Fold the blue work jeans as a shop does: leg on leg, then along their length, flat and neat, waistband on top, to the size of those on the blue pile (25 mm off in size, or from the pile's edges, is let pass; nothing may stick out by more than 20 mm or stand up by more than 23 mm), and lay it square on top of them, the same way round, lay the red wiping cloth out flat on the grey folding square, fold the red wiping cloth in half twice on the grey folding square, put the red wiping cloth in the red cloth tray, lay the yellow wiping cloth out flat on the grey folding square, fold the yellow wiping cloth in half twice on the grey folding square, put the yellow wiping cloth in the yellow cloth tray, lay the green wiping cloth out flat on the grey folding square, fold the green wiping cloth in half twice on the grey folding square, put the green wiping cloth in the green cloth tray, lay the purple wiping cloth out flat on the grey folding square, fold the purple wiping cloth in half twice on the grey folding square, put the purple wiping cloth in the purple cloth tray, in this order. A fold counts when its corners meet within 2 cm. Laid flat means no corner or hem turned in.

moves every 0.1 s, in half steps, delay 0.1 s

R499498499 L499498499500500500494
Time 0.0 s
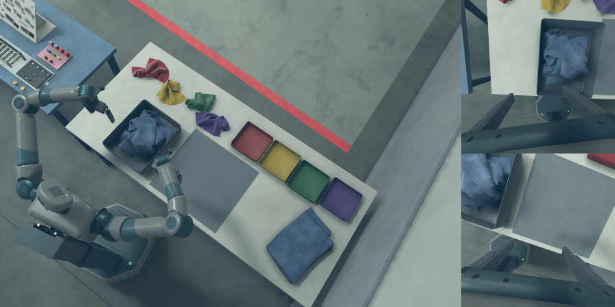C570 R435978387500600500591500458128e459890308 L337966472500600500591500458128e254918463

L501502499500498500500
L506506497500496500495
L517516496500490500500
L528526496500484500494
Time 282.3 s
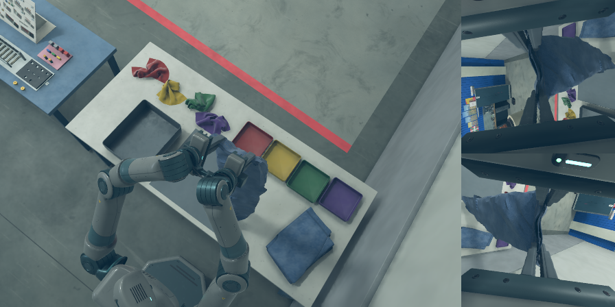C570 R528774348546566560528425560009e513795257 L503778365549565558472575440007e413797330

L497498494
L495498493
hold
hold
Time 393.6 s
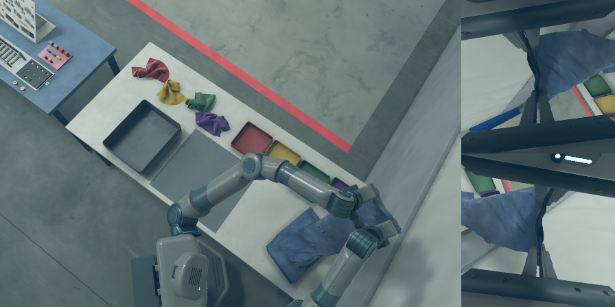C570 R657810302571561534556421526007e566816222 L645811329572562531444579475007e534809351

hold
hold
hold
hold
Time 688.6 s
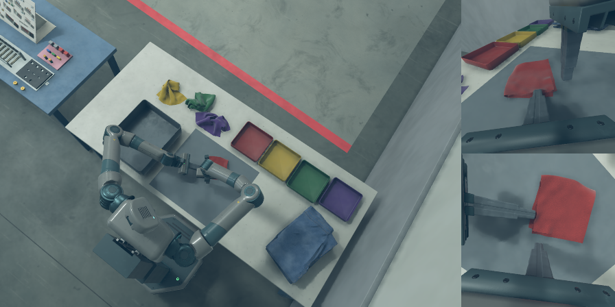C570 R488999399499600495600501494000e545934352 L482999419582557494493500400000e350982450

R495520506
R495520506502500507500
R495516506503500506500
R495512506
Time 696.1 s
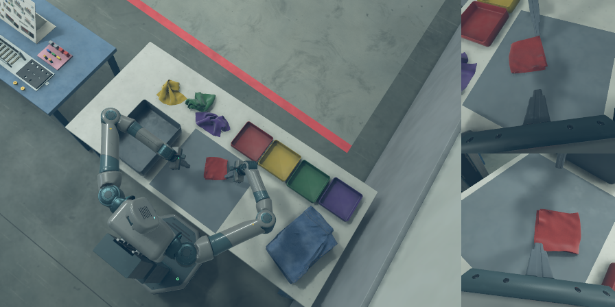C570 R516999407453588503508501600000e563957323 L457999418542591497491501400000e355943457

R503524497
R503524497
R503524497e496512504
R503522500
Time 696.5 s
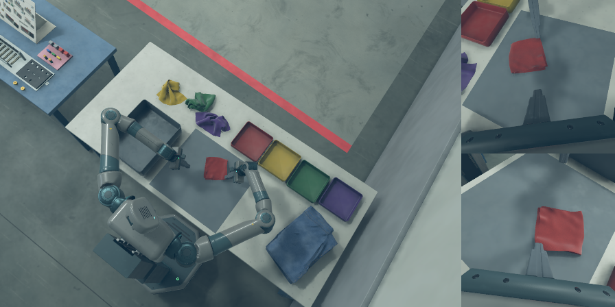C570 R517999406453588502506501600000e563959323 L457999418542591497491501400000e355943457

R501520499
R499514499
R496508499
R493504499
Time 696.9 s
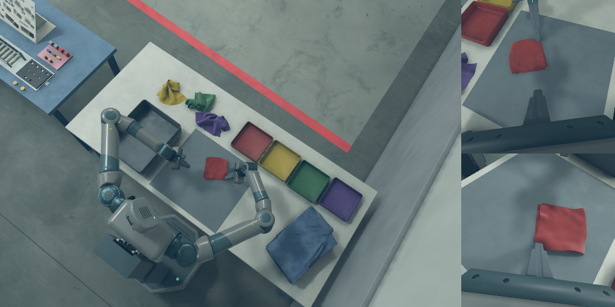C570 R517999407453588502506501600000e563961324 L457999418542591497491501400000e355943457

R489500501
R484500499
R482500499
R482500499
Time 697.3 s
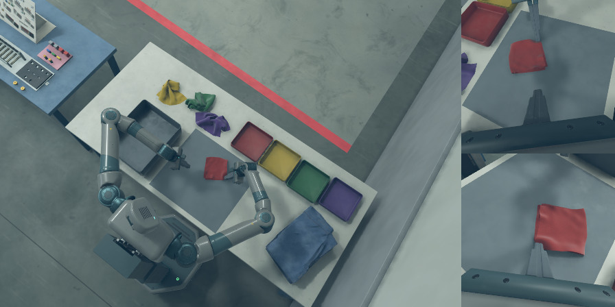C570 R516999407453588502506501600000e562961324 L457999418542591497491501400000e355943457

R482500499501500501500
R486500501
R487500499
hold
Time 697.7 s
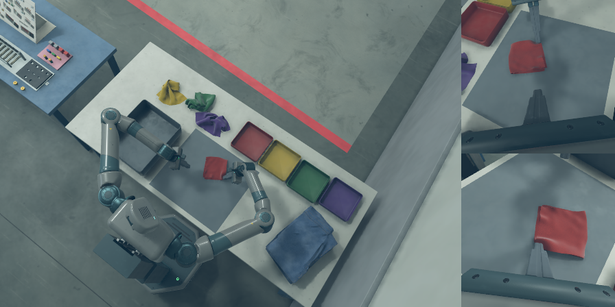C570 R514999407453588503506500600000e562961325 L457999418542591497491501400000e355943457

hold
R494500497
R494500497
R494500497
R494502497
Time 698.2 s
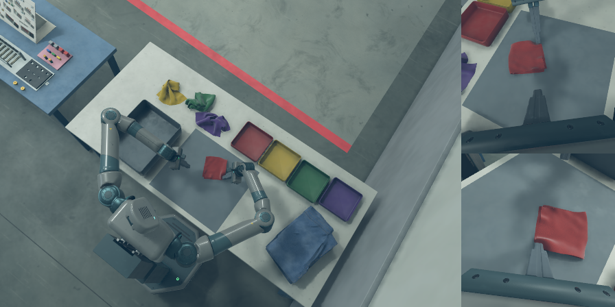C570 R513999407453588503506500600000e562961325 L457999418542591497491501400000e355943457

R494502500
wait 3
R497500500
R499498499
R503494500
R507488498500500500514
R516480501500500500507
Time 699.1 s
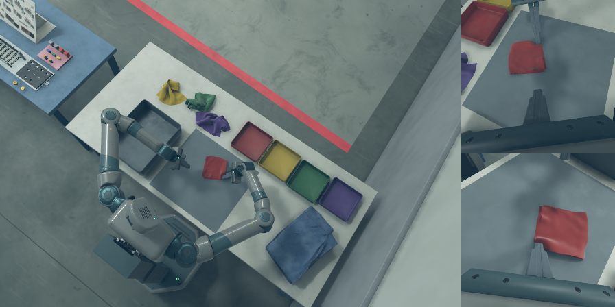C570 R513999407453588503506500600000e562961325 L457999418542591497491501400000e355943457

R526472502500500497496
R533466506501500496500e502474504
R539462508501500493504
R542458511500500492500
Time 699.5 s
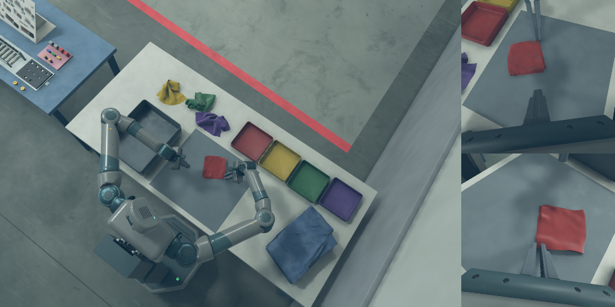C570 R516999407454589503506500600011e563959324 L457999418542591497491501400000e355943457

R540458512500500492505
R534464510500500492500
R526474507
R516484504
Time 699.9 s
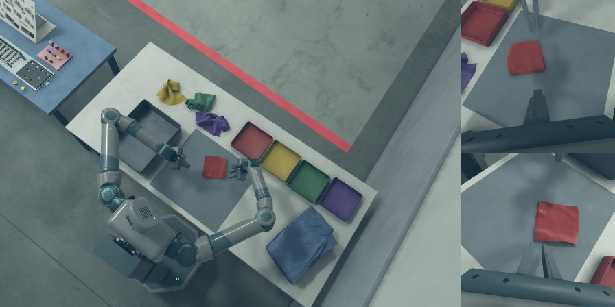C570 R522999409457590502506500600020e563954325 L457999418542591497491501400000e355943457

hold
hold
hold
hold
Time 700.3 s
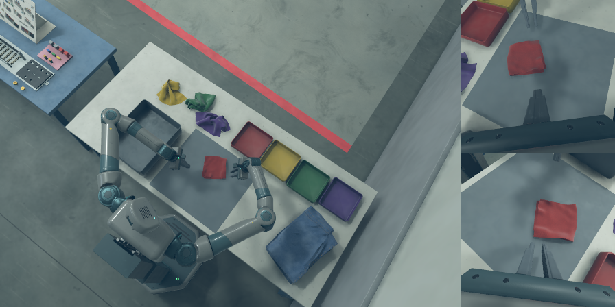C570 R525999410459591502506500600020e563953325 L457999418542591497491501400000e355943457

R496496499500500497500 L496492507500500503514
R490494499498500496500 L490484520500498506512e500476497
R479490502498500493500 L481470542501494511500
R468486503497498489500 L473458562502490515506
R456482506497498486500 L466444582504486520500
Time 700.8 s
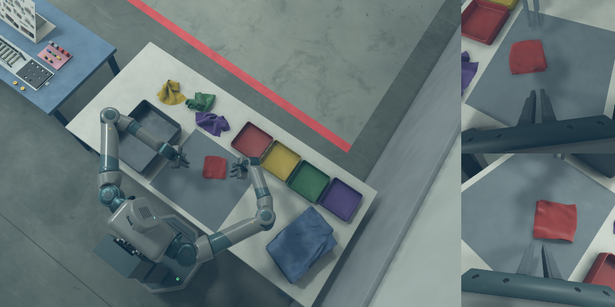C570 R523999410460592502506501600020e563952326 L456999421540592497492500400012e355940457

R448480507495496485500e478466545 L458436597505486524512
R441480508495496482500 L454432604505484527500
R437480507493496480500 L451430604504484528506
R434480507492496479500 L454432598503484527500
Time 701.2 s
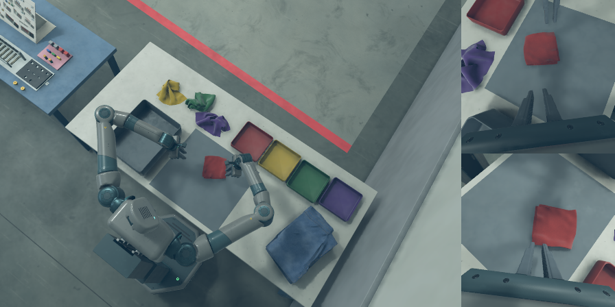C570 R516999411467595499505503600020e560947332 L451999435529596502499502400024e351931456

R432482506492496479500 L456436590503486524506
R432484506493496480500 L466450569504490520500e505464494
R432490503495496482505 L477464549503492514500
R432496503498496482500 L486478528
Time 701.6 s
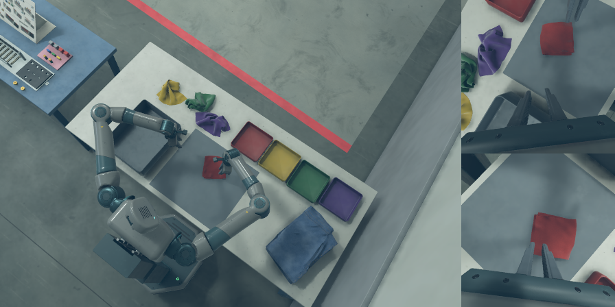C570 R506999413478597495503506600020e554942341 L444999450516599504506503400036e349925455

R428502502499496483504
R424508503502498483500e449480559
R419510502503498481505
R421512501503498481500
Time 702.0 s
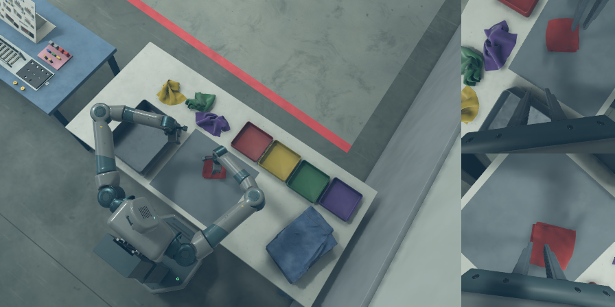C570 R495999414488599493502507600029e548939349 L442999454513599506508505400036e349922454

R425514499502498483504
R441514500502498489500
R456510501502498491500
R473506500
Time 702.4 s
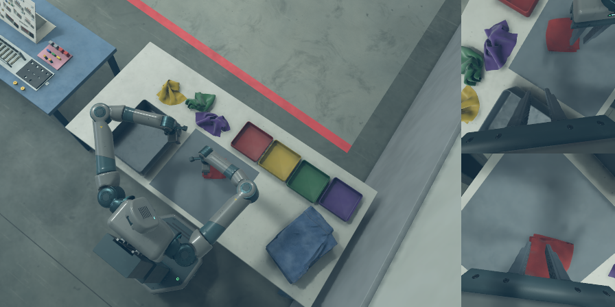C570 R483999415497600494501506600038e539936358 L442999454513599506508505400036e350923454

hold
hold
R500498497500500500500
R500498497
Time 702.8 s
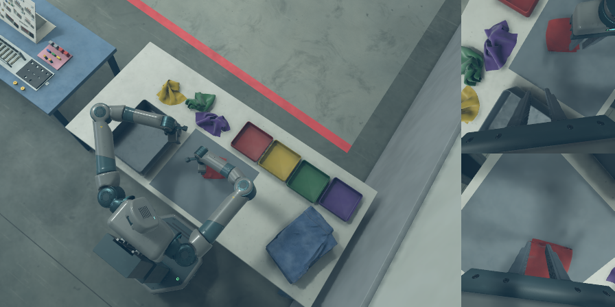C570 R480999415499600495501505600038e537936361 L442999454513599506508505400036e350923454

hold
B501500500
B506500500
B517500501
B529500502
B539500502
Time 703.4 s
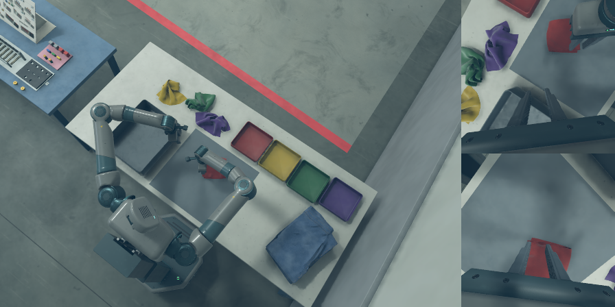C570 R481999417500600495501505600038e538936363 L443999455513599506508505400036e351923456

B545501502
B547501503
B544501503
B537500502
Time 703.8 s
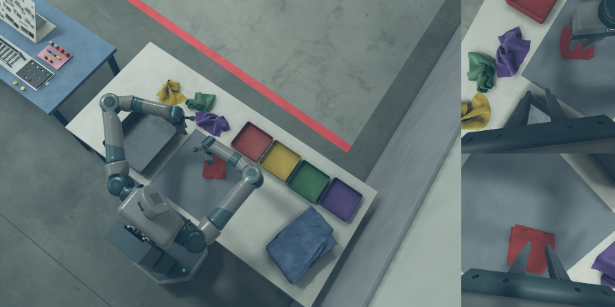C570 R491999433499600495500505600038e548937379 L453999471513599506509505401036e360923471

B527500501
B515500501
hold
hold
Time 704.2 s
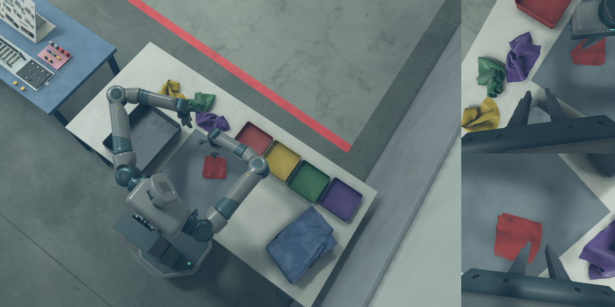C570 R497999443499600495500505600038e555936389 L459999481513599506510505401036e366922480

hold
hold
hold
hold
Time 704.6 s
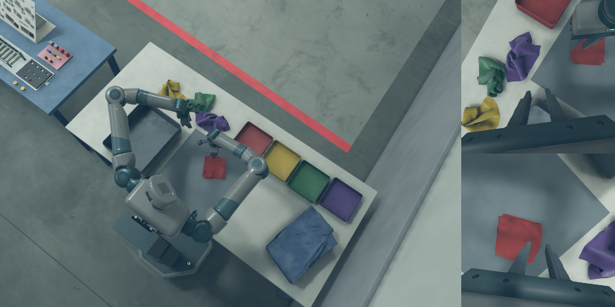C570 R497999442500600495500505600038e554936389 L458999480513599506510505401036e366923480

hold
hold
R501508496
R503520497
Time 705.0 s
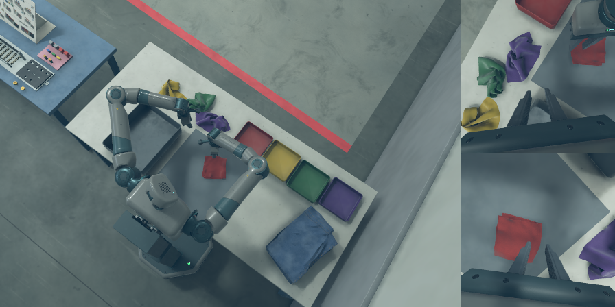C570 R497999443499600495500505600038e554936389 L459999481513599506510505401036e366923480

R506540497500502500500
R507550495
R507556495500504500500
R507552495
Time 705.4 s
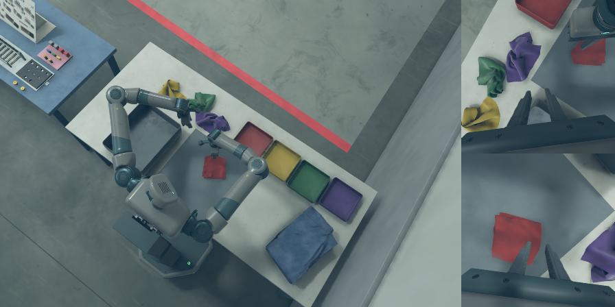C570 R498999443499600495500505600038e555940389 L459999481513599506510505401036e366923480

R505542494
R503530494
R501520496
R500514497
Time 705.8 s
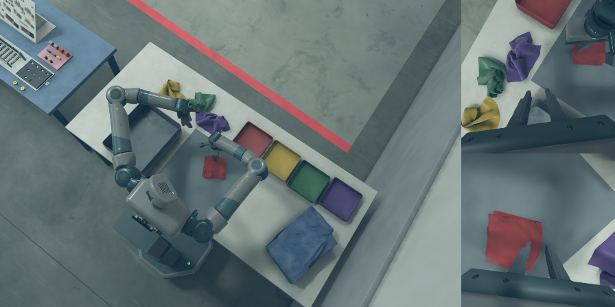C570 R498999442499600494501506600038e555945390 L459999481513599506510505401036e366923480

R500508497
hold
hold
R500500497501500499497
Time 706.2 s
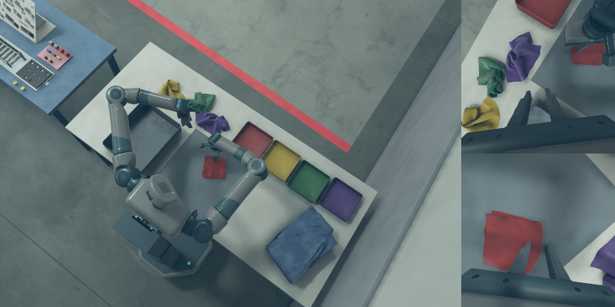C570 R498999442499600495501505600038e554946390 L459999481513599506510505401036e366923480

R500500497500500500507
R501500496500500500490
R500500494500500500493
R500500492500500500494
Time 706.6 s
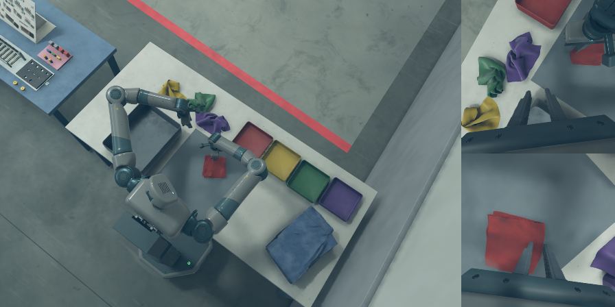C570 R498999442500600495501505600027e554946390 L459999481513599506510505401036e366923480

R499500489e503496500
R499500486500500500492
R501500484
R501500482500500500495
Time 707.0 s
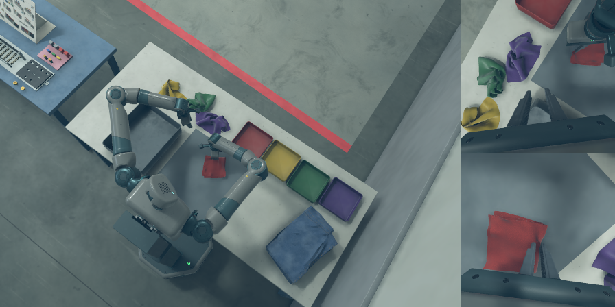C570 R498999441500600495502505600014e555945390 L459999481513599506510505401036e366923480

R502500483
R501502484
R501502487
R499502489
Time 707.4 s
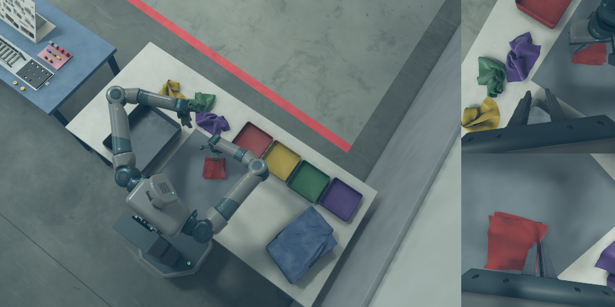C570 R498999439500600495502505600008e556945389 L459999481513599506510505401036e366923480

hold
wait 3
R501498499
R500494500
R503488503500502500500
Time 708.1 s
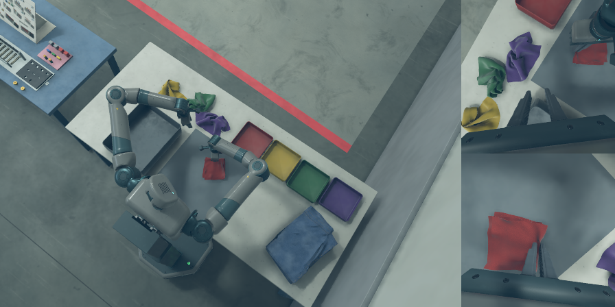C570 R498999438500600495502505600008e556945388 L459999481513599506510505401036e366923480

R503484506500504500495
R505480507503506500500
R506482508501506499500
R508482510500508500500
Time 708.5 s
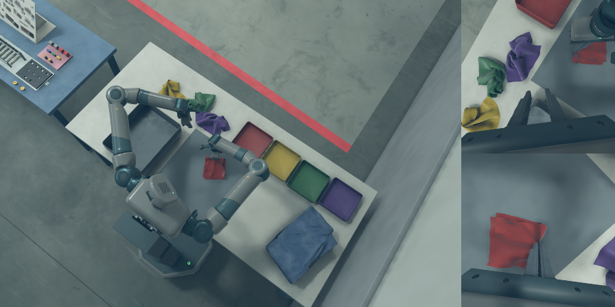C570 R499999439500600495503505600002e556944388 L459999481513599506510505401036e366923480

R510478512500510500500
R512476514500514500500
R513476515500516500500
R512478516500518500500
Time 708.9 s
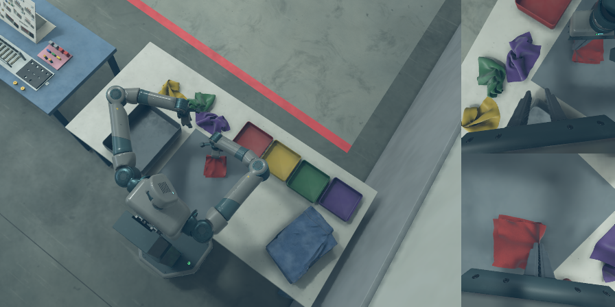C570 R500999441500600495508505600002e556942388 L459999481513599506510505401036e366923480

R513478515500518500500
R519480515501520499500
R526480516501524499500
R535480515500528500500e508488491
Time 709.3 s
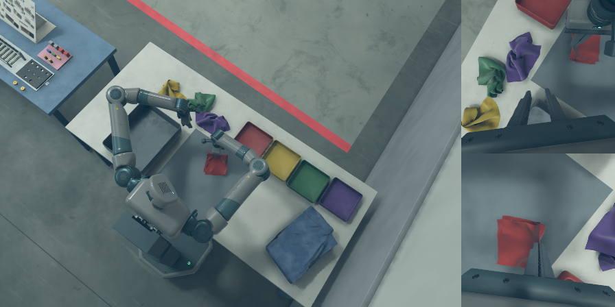C570 R502999444499600495518505598002e556941388 L459999481513599506510505401036e366923480

R539480514500530500500
R542480511500530500500
R540482507500528500500
R533486503500524500500
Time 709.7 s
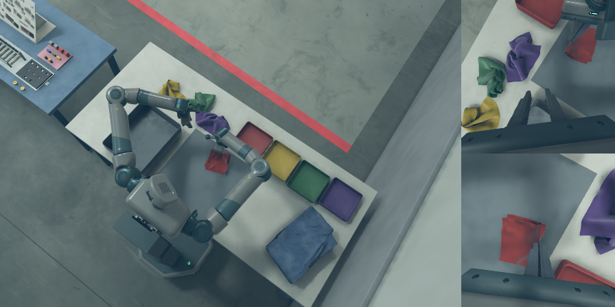C570 R508999446499600495532505594002e558939386 L459999481513599506510505401036e366923480

R526488502500518500500
hold
hold
hold
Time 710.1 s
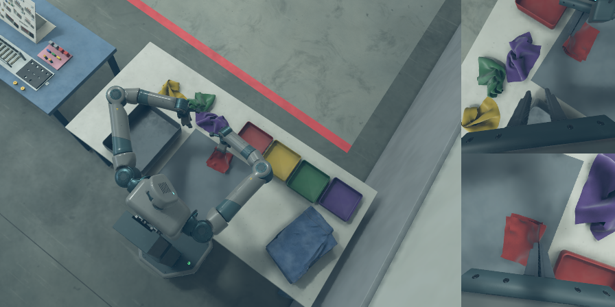C570 R512999447498600495543506590002e560938384 L459999481513599506510505401036e366923480

hold
R507498498501506499500
R513498498503514500500
R524494500503524500500
